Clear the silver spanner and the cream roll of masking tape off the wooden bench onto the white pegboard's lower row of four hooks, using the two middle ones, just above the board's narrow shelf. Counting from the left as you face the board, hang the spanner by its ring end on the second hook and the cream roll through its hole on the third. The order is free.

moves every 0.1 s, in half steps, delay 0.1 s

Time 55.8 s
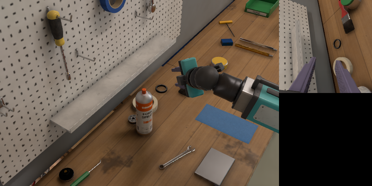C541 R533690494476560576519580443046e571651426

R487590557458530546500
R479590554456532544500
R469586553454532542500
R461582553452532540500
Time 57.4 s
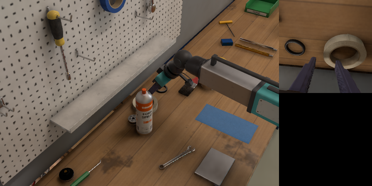C541 R511732523460585533436500423046e557672482

R494528501
R492538503
R494538503
R496536504
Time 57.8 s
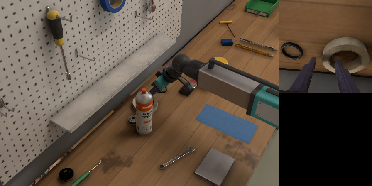C541 R509738523460585533436500423046e556676483

R498530502
R498518500
hold
hold
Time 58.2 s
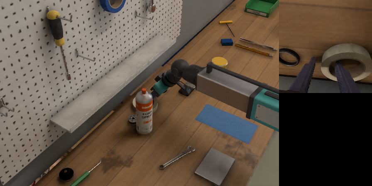C541 R509743523460585533436500423046e556682483

R500498500502500500460
R500500500502500500460
R500500500500500500460
R500500500500500500462
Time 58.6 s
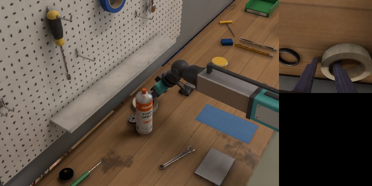C541 R509743523460585534436500423027e556682483

hold
hold
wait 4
R513488491
R528474480498504500500
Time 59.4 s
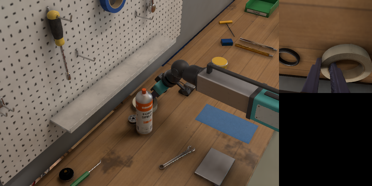C541 R509743523460585534436500423020e556682483

R547454470495520508500
R558440463493540515500
R564426458492554523500
R564420456491560527500
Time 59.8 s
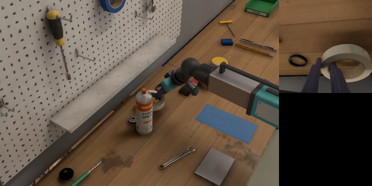C541 R519733517460583539423492437020e564675475

R562414460491562529500
R555408465491562531500
R547402468491560533500
R537396473493560535500
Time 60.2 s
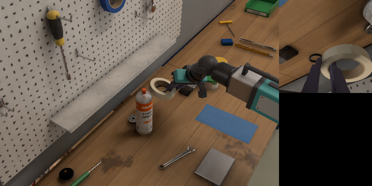C541 R532714508463577551407470477020e576663458

R524390480493558537500
R513386485492556539500
R503386490494556542500
R494386497496556544500
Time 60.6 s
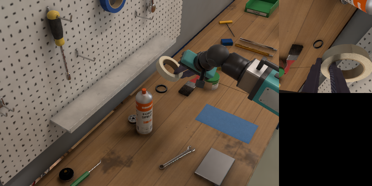C541 R537690504466571562418446518020e580648447

R484384503496552546500
R477386508498550548500
R466392515497550550500
R454400522499548550500
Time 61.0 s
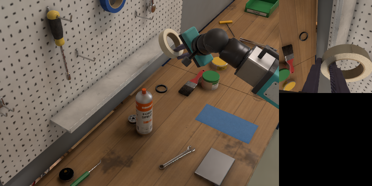C541 R533666505470562572453424546020e575633441

R445426533500542546500
R442454539501534538500
R453478532501524528500
R470490521502514520500
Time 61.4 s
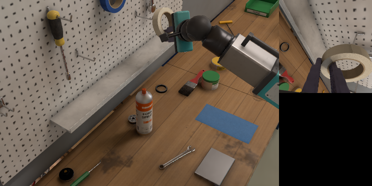C541 R522652512474555580492417555020e562623443

R487496511501506510500
R498498504
hold
hold
R485500511505500507500
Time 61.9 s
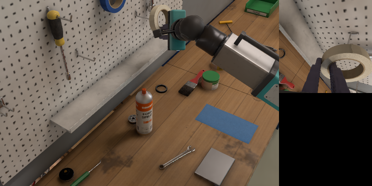C541 R519652514475553581500416554020e557623445

R468502523509498511500
R457506530511498513500
R455508532511498515500
R457512530513498515500
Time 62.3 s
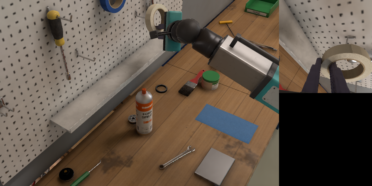C541 R514652517471547583505414550020e555627447

R459518528513496515500
R468528521513496515500
R481538514511498515500
R489540507511498513500
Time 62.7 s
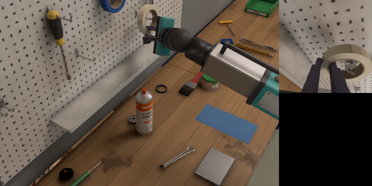C541 R505656524465536586514411543020e551637450

R494536503509498511500
R498520502
R500506500
hold
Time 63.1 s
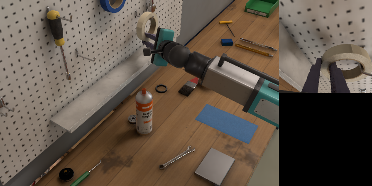C541 R504664525461528588521410537020e552648450

hold
hold
R500500500500500500522
hold
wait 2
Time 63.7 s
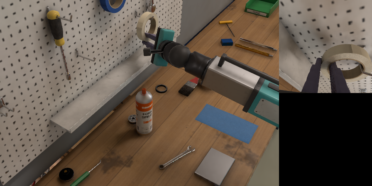C541 R504664525461528588520410538020e552648450

hold
hold
hold
hold
